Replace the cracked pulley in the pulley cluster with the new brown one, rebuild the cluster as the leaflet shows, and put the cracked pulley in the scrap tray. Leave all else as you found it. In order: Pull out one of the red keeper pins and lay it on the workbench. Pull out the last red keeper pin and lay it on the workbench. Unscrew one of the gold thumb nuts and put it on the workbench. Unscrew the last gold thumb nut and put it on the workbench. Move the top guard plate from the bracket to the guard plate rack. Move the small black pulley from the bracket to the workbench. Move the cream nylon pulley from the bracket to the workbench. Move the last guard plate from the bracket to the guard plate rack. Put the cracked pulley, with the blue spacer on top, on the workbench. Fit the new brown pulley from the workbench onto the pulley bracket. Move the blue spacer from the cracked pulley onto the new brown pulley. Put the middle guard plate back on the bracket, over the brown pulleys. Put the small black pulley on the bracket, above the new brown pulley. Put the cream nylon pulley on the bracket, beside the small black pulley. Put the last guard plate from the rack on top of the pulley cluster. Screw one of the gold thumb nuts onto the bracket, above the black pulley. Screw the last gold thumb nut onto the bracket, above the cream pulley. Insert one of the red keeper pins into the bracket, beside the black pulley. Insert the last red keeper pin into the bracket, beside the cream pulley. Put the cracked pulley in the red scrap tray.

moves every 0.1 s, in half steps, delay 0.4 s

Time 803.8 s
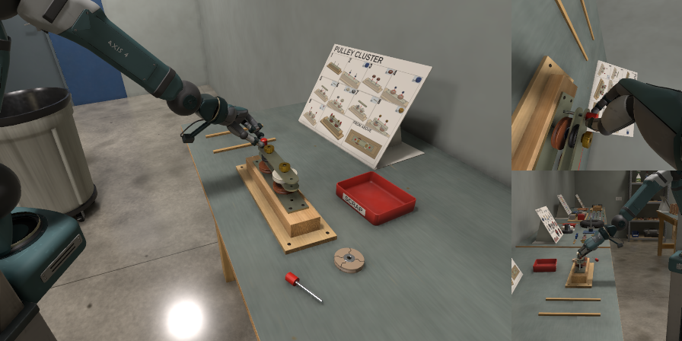C531 R497593447569571484526497597004t515534624i516559625m507545563e401495391

R500502500
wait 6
R500500500
R499498498
hold
R500498500
hold
hold
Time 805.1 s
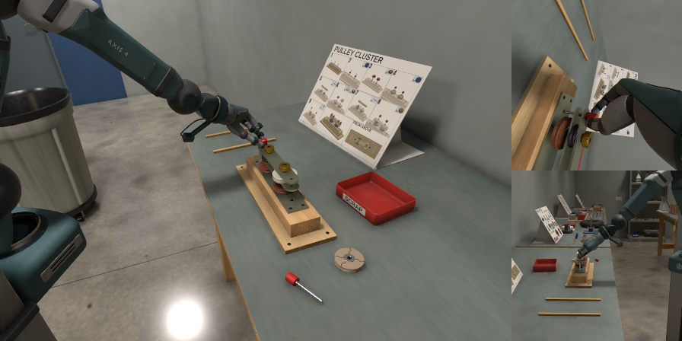C531 R497593447568571484526497597004t516533624i516559625m507545563e400495391

R500498500
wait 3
Rt502510497i501490497
Rt499500500i500499500
Rt500498500i500502500
Rt500496500i500504500
Rt500492499i500509499m500500502
Rm500498506
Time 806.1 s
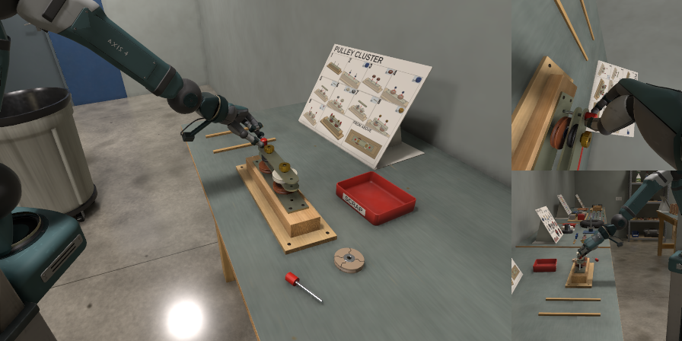C531 R497593447568571484526498597004t516533625i516560626m507545563e400495391

Rt499496500m500499504
Rm499499507
Ri499500500m499500506
Rm500500506
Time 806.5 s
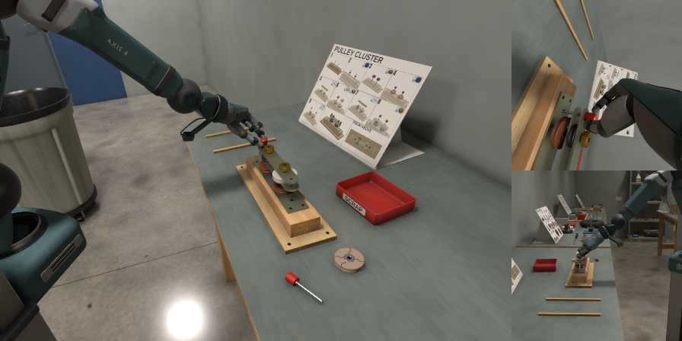C531 R497592447568571484526497597014t516527624i516566625m507545564e400495391

Rm500500502
Rm500500502
hold
R500498500
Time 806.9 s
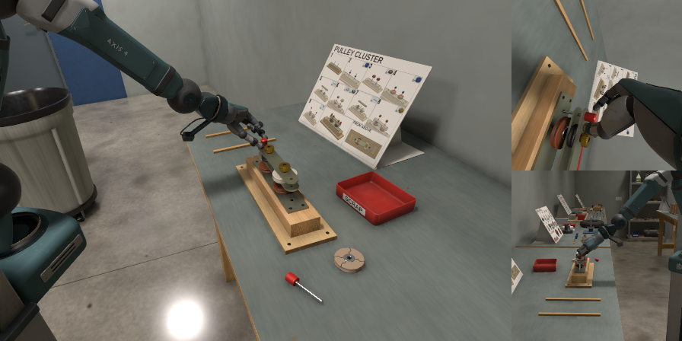C531 R497592447568571484526497597017t515524624i515570625m506543572e400495391

R500496500
R499490498
R499486498
R499482498
R500476500
R498468497497500499500
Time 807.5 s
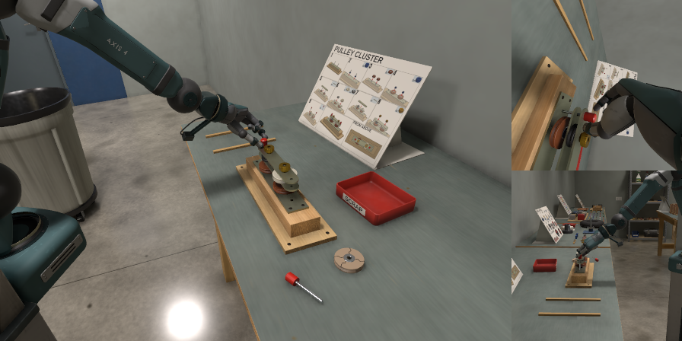C531 R497592447568571484526497597017t515524625i515569625m506543574e400495391

R496456489496498500500
R494456473496502500500
R495468457498506501500
R495482441497508499500
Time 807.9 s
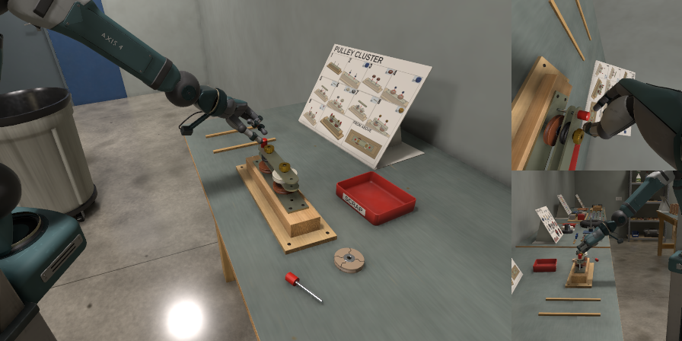C531 R497588446568571484526498597017t515524625i515569625m506543574e398494389

R497488433499510498500
R499490428499512498500
R499494423499512498500
R499496420498514497500
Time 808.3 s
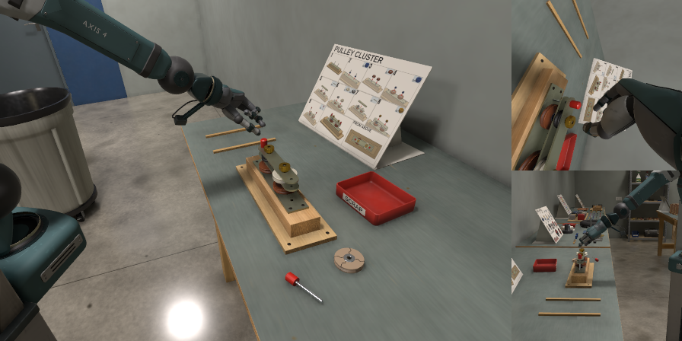C531 R495580440568571481528500596017t515524625i515569625m506543574e392492385

R500496418498514497500
R505498415499516498500
R512506414499518498500
R517512415499518498500
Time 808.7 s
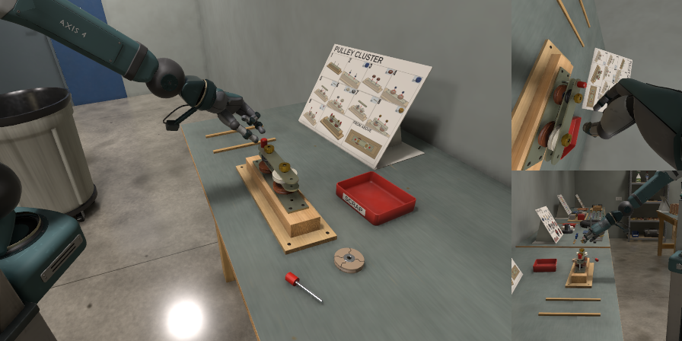C531 R495578423567569474537500593017t515524625i515569625m506543574e385490379

R520516413496518497500
R520518411496518497500
R519518410496518497500
R519516410499520498500
